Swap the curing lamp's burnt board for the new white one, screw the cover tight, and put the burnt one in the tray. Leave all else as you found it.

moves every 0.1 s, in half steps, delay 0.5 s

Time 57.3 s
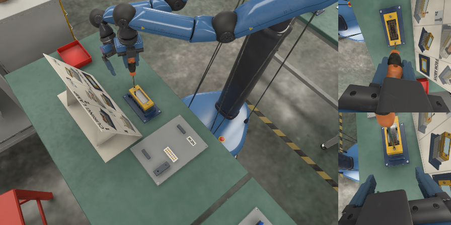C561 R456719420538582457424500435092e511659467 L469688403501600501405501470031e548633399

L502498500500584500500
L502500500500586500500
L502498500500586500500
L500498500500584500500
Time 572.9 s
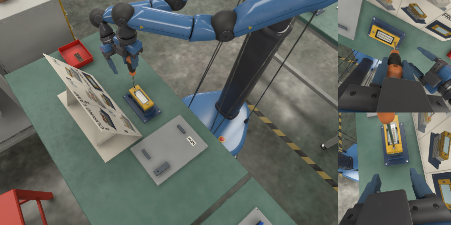C561 R456719421537582457424500435068e511659467 L468688402502600500419501559031e548632399

hold
L500504500
hold
L500504500
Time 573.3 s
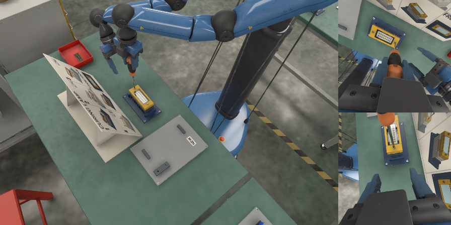C561 R456719421537582457424500435068e511659467 L469689403502600500419501559031e548632399

hold
L502506500
hold
L500508500
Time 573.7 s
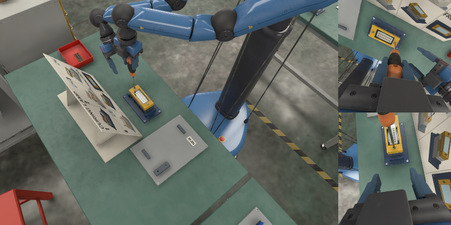C561 R456719421537582457424500435068e511659467 L468689403502600500419502559031e547632399

hold
L500508500500510500500
L500510500500532500500
L500510500500548500500
L502508500500552500500
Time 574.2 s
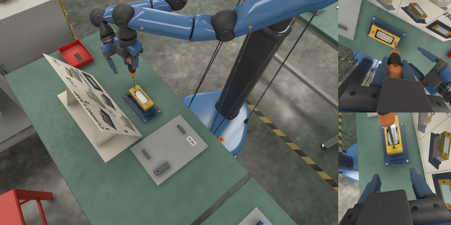C561 R456719421537582457424500435068e511659467 L469689403502600500419501559031e547632399

L502508500500554500500
L502508500500554500500
L502510500500552500500
L502510500500552500500
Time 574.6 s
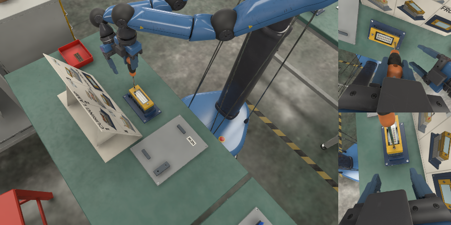C561 R456719421537582457424500435068e511659467 L468689403502600499433502574031e547631399

L502508500500554500500
L502508496502554500500
L502510496502552500500
L502510500500552500500
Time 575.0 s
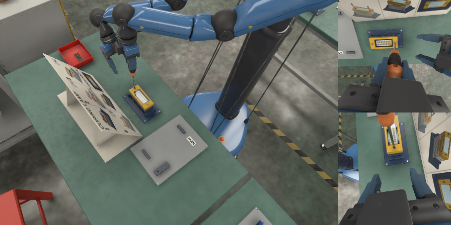C561 R456719421537582457424500435068e511659467 L468689403501600499467501594031e548632399

L502510502498554500500
L502508500500554500500
L498510500500552498500
L498510500500552498500
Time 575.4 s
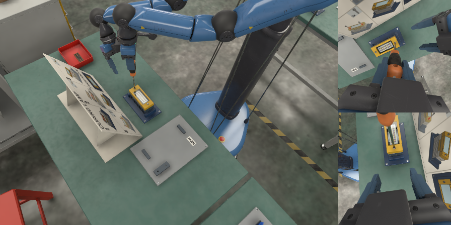C561 R456719421537582457424500435068e511659467 L469689403501600500506500600031e548633399

L502510500500554500500
L502510498502554500500
L502510496502552500500
L502508500500552500500
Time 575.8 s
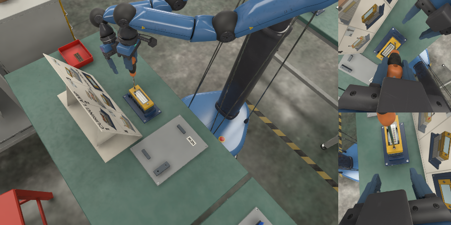C561 R456719421537582457424500435068e511659467 L468689403500600499545501589031e548632399

L502508500500554500500
L502510500500554500500
L502510500500552500500
L502510500500552500500
